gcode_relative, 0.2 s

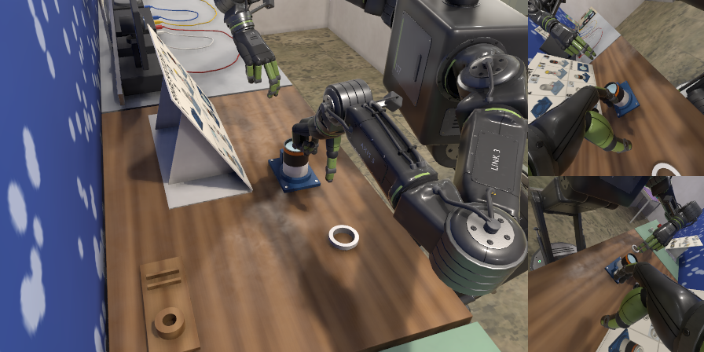R 395 -178 143, 0 0 -100, -53 85 0, 76, tips 14 1 124, 23 92 125, 6 93 125, -10 40 66, -22 39 59. L 298 125 118, 0 0 -100, -25 97 0, 78, tips 15 0 125, 24 -93 125, 7 -93 125, -10 -40 66, -21 -39 59. Base. Camera 464 843 658, -6 -78 -62, -100 8 0

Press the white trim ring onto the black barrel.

T1 G91 G1 X0.0 Y0.0 Z0.0 A0.0 B0.0 C0.0 S76.2
T2 G91 G1 X-8.2 Y28.0 Z-8.4 A-0.1 B0.1 C-5.5 S77.8
